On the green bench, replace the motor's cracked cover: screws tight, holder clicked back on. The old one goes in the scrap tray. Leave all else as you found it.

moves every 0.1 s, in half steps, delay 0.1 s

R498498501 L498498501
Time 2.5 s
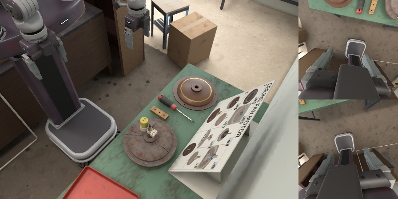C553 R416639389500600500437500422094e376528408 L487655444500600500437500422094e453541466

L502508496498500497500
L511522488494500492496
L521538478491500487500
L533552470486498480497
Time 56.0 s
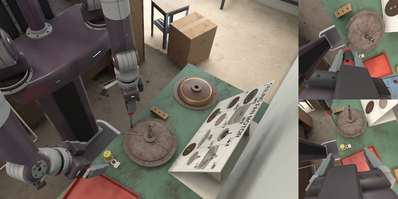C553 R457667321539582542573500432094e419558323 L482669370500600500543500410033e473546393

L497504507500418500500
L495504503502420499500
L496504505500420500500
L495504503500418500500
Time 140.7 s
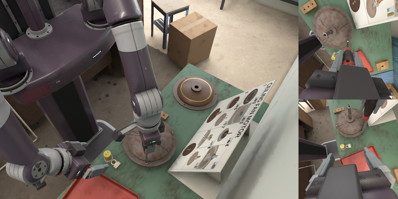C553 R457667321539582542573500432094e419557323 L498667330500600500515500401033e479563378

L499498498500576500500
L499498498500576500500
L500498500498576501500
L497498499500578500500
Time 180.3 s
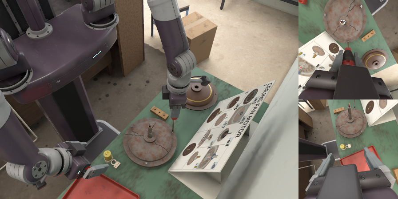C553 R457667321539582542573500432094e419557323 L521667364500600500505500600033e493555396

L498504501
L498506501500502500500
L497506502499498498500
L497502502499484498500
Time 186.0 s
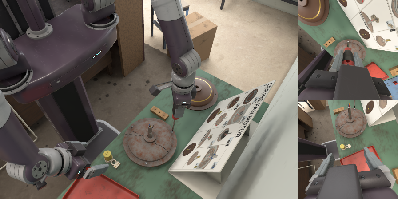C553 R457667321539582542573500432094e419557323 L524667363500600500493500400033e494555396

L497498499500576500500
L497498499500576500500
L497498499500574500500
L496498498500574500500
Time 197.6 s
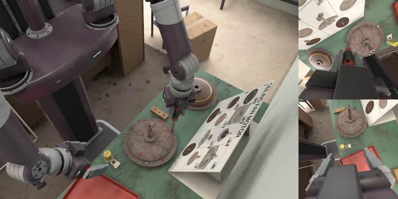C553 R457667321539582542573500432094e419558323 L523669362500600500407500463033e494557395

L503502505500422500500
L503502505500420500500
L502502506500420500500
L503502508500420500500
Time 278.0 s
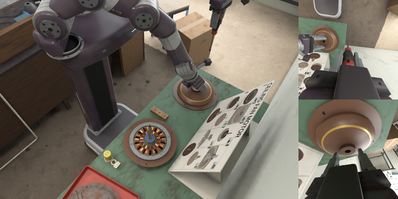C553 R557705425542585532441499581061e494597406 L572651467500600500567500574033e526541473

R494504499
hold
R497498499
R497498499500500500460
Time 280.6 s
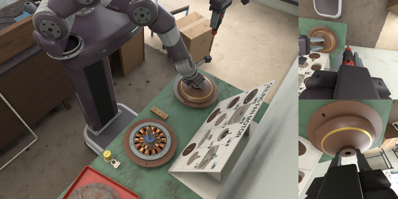C553 R556696424542585532439500580048e493589405 L572651467500600500567500574033e526541473

R487428485500490500500
R484430480500488500500
R477434474500484500500
R473436468500480500500
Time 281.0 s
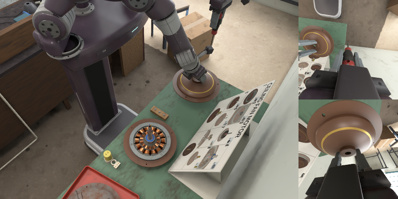C553 R552682420539585536433500574048e490576401 L572651467500600500567500574033e526541473

R469438466500478500500
R468442464502478499500
R467446462502478499500
R465450461500476500500
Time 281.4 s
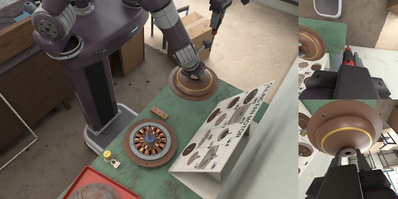C553 R546670413533585542422500562048e486565395 L572651467500600500567500574033e526541473

R460456457500478500500
R457464452500478500500
R453472447500478500500
R454476444500480500500
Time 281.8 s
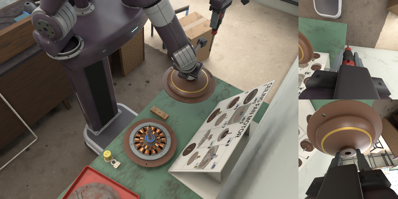C553 R538663403525585547412500548048e481559388 L572651467500600500567500574033e526541473

R461482451500484500500
R472486463500488500500
R484492480
hold
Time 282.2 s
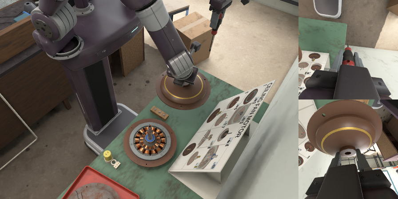C553 R532660395521585549408500540048e479558383 L572651467500600500567500574033e526541473

hold
hold
B500497500
B500487500
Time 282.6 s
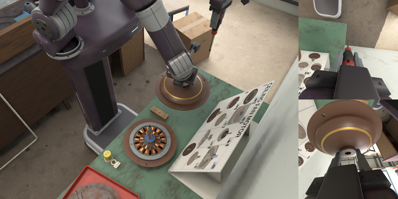C553 R532661395521585549408499540048e479558383 L572651467500600500567500574033e526541473

B500473500
B500459500
B499449500
B499442500
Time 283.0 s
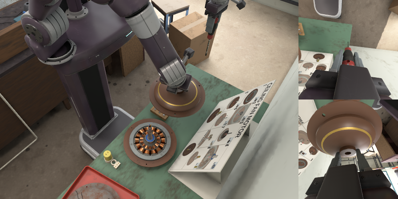C553 R522661383521585549408500540048e468558370 L562651454500600500567500574033e516541461

B499439500
B500440501
B500445501
B500453500
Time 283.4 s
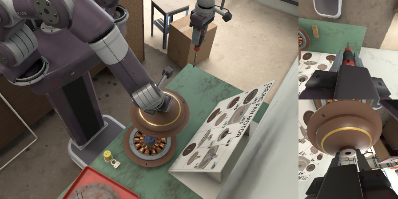C553 R506661363521585549408500540048e453558352 L545651435500600500567500574033e501541442

B499465500
B499479500
hold
hold
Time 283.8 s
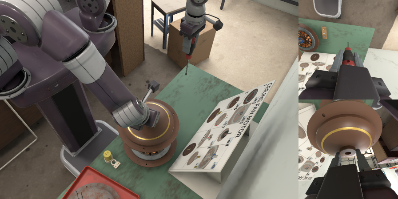C553 R498660355521584549408500540048e446558344 L538651427500600500567500574033e494541434

hold
hold
hold
hold
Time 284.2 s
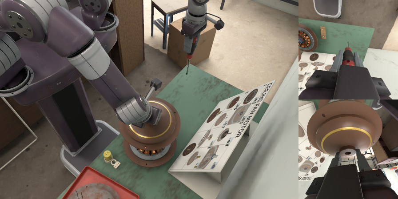C553 R500661356521585549408499540048e446558344 L540651428500600500567500574033e494541434

hold
hold
hold
hold
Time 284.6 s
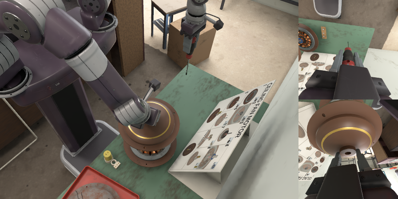C553 R499661356521585549408500540048e446558344 L539651428500600500567500574033e494541434

R500500500
R500506500
R500518500
R498528501
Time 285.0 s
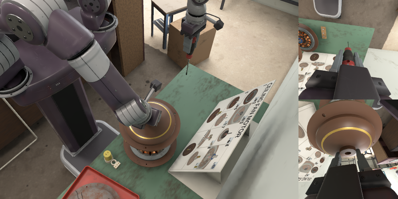C553 R500663356521585549408500540048e448560344 L539651428500600500567500574033e494541434

R497532502
R497532502
R496532501
R494530499
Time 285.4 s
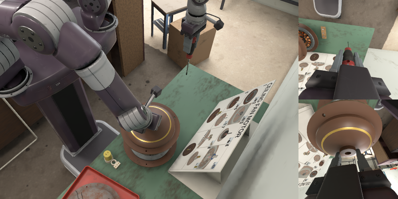C553 R500671357521585549408499540048e451565343 L539651428500600500567500574033e494541434

R497526499
R497524499
R497522499
R496520498
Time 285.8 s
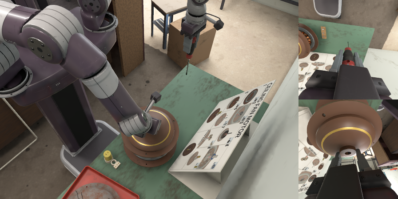C553 R500677357521585549408499540048e453570342 L539651428500600500567500574033e494541434

R496520498
R494522499
R496518498
R496514498
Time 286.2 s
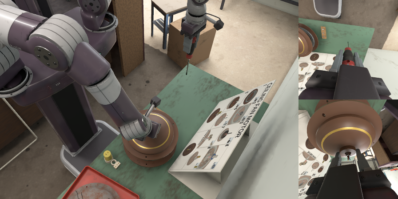C553 R500682356521585549408499540048e454574341 L539651428500600500567500574033e494541434

hold
R497498499
hold
hold
R497498499
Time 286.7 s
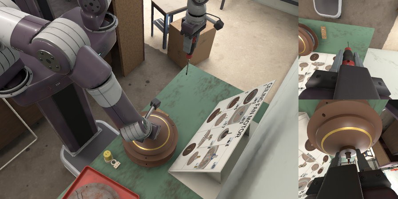C553 R500683356521585549408500540048e454575341 L539651428500600500567500574033e494541434

R498502501
R498508501
R496514501
R496516501
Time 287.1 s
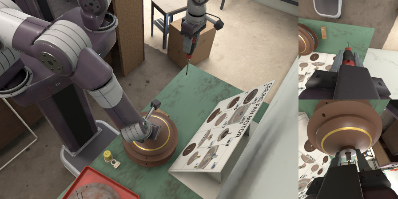C553 R500686357521585549408499540048e455577341 L539651428500600500567500574033e494541434

R497516499
R496516498
R496516498
R496514498
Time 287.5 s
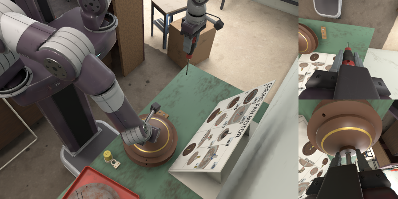C553 R500690356521585549408499540048e456581341 L539651428500600500567500574033e494541434

R496512498
R497508499
R496504501
R496500501
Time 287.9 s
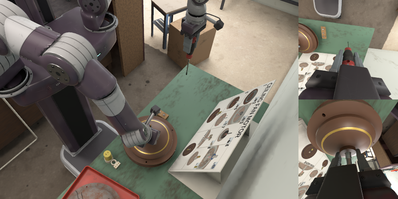C553 R500693356521585549408500540048e457583340 L539651428500600500567500574033e494541434

hold
hold
hold
R499498498
R499500498
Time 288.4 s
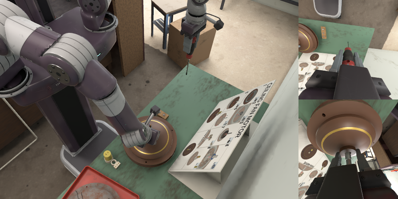C553 R500693356521585549408500540048e457584340 L539651428500600500567500574033e494541434

R497502499
R497504499
R496506501
R496506501
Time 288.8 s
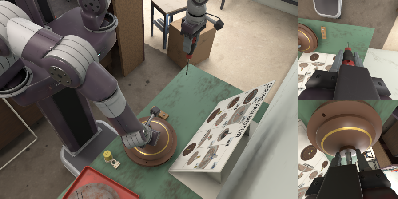C553 R500695356521585549408500540048e457585340 L539651428500600500567500574033e494541434

R496504501
R497502499
R499502498
hold
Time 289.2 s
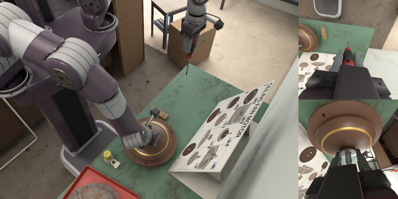C553 R500697357521585549408499540048e457587340 L539651428500600500567500574033e494541434

R496500498
hold
hold
hold
R497500499
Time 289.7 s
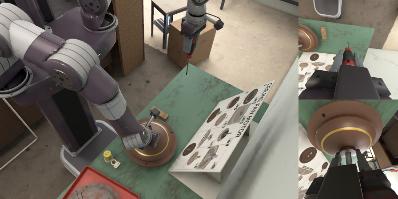C553 R500697356521585549408500540048e457587340 L539651428500600500567500574033e494541434

R497502499
hold
R497504499
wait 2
R497502499
R498498501
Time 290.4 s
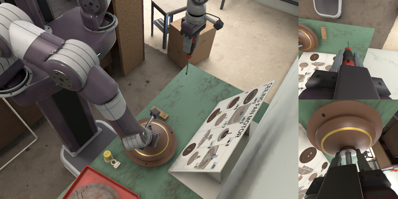C553 R500697356521585549408500540048e457587340 L539651428500600500567500574033e494541434

hold
hold
R497498502498500501500
R497500502
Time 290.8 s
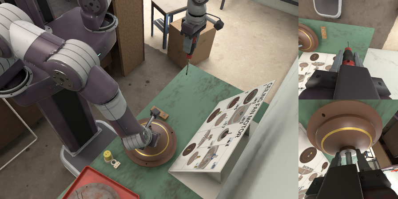C553 R500697356521585549408500540048e457587340 L539651428500600500567500574033e494541434

R497500499
hold
hold
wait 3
R498500501500500500514
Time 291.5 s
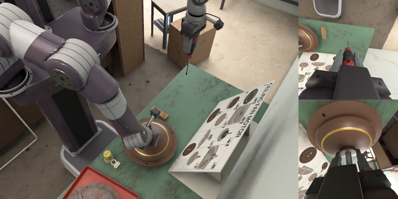C553 R500697356521585548408500540048e458587340 L539651428500600500567500574033e494541434

hold
hold
hold
R497496499
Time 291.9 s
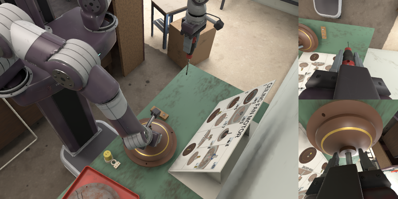C553 R501697357520585548408499540062e458587340 L539651428500600500567500574033e494541434

R497490499
R497484499496500501500
R496478501491500504500
R496474501483500507500
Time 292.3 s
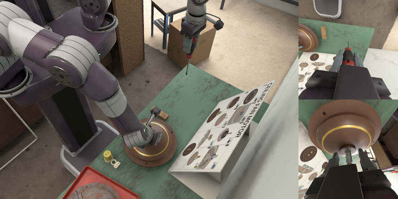C553 R500695356519587546408500540062e457584342 L539651428500600500567500574033e494541434

R498472501476500512500
R499476503470500513500
R502482506469500514500
R506488515469500514503
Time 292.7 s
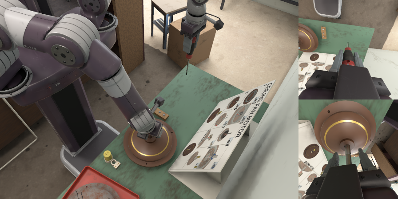C553 R501690357511595528408499540062e460575349 L539651428500600500567500574033e494541434

R513494530469500514500
R519496545467500513497
R523500555469502512500
R523502555477510509487
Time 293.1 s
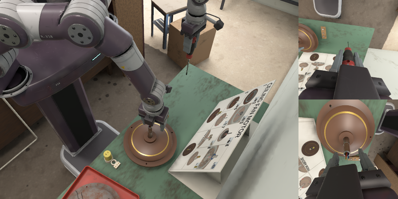C553 R505689366501600505409499541062e465574364 L539651428500600500567500574033e494541434

R520506550489524505500
R517510546498532501491
R517514542500534500500
R520516540501536497490
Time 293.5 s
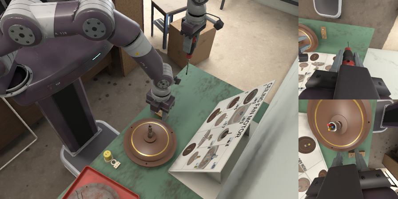C553 R510692376499600500419499558040e467580372 L539651428500600500567500574033e494541434

R518516541501536497500
R516522540500534500496
R513530537500534500500
R510538532502534499495
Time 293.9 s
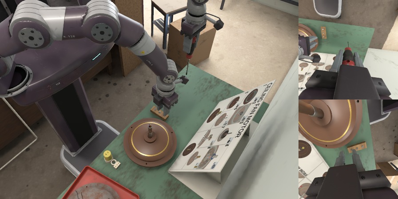C553 R514697384499600500437499577026e469587377 L539651428500600500567500574033e494541434

R509542528501534497500
R508540521501528497500
R506536515502520499500
R502524510502512499500
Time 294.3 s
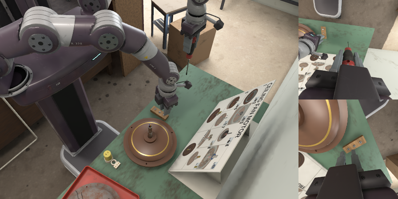C553 R516706389499600500454499589021e470597380 L539651428500600500567500574033e494541434

R501510504
hold
hold
hold
R499504496500500500497
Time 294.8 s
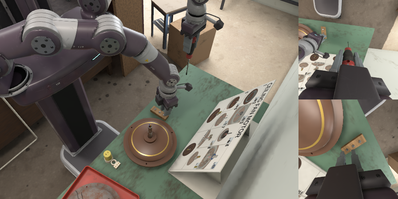C553 R516707390500600501456499590021e470599381 L539651428500600500567500574033e494541434

R501510494
R501514494
R499512498
R497510499
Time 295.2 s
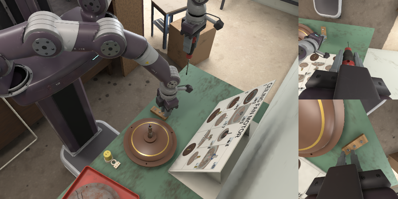C553 R517710389499600501456499590018e470602380 L539651428500600500567500574033e494541434

R499504498
hold
hold
R497498499500500500482
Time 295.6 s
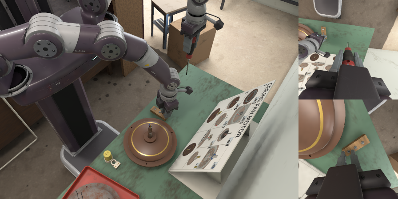C553 R517711389499600501456499590018e470603380 L539651428500600500567500574033e494541434

hold
hold
hold
hold
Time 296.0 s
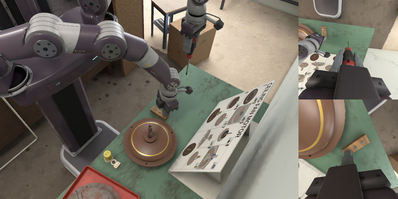C553 R517711389499600501456499590000e470603380 L539651428500600500567500574033e494541434

hold
R497498499499500498520
hold
hold
R497498499
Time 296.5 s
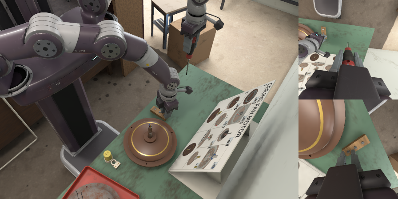C553 R517711389500600500456500590020e470603380 L539651428500600500567500574033e494541434

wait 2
R496502501
R497504502500500500503
hold
R497498499500500500497
R497498499
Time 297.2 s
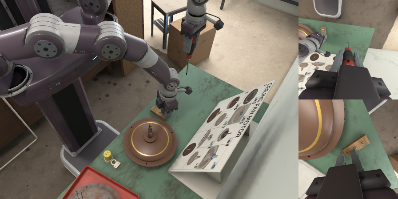C553 R517712389500600500456500590022e470603380 L539651428500600500567500574033e494541434

R497498499500500500482
hold
hold
hold
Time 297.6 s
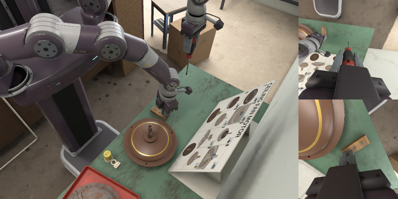C553 R517712389499600500456500590008e470604380 L539651428500600500567500574033e494541434

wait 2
R497496499
R497492499
R497486499
R497482499
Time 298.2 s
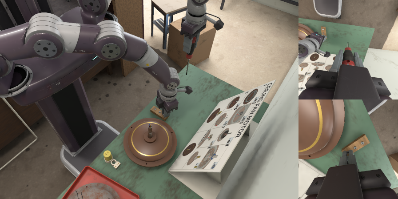C553 R517710389500600500456500590008e470602380 L539651428500600500567500574033e494541434

R497476499
R497472499
R499468496500502500500
R503464486
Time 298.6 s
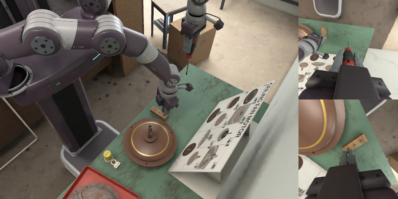C553 R517705389500600500456500590008e470597380 L539651428500600500567500574033e494541434

R507462468500504500500
R510466452500506500500
R514474436500506500500
R517482430500506500500
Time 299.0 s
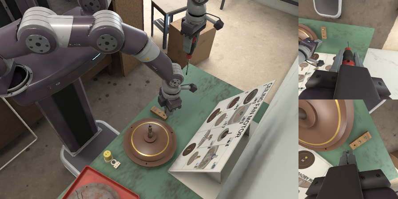C553 R520698379500600500460500591008e470592374 L539651428500600500567500574033e494541434

R519492429500506500500
R515498434
R509508453500502500500
R503516473499502498500
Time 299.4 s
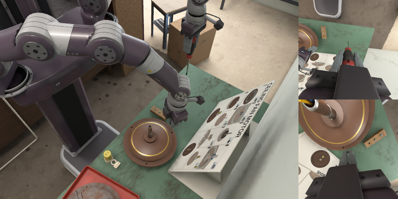C553 R524698366499600501462499593008e471595366 L539651428500600500567500574033e494541434

R499512488
hold
hold
hold
R497504499
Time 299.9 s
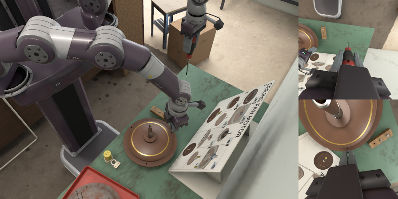C553 R524700365500600500463500593008e472596365 L539651428500600500567500574033e494541434

R499510498
R499512498
R499508498
R499504498
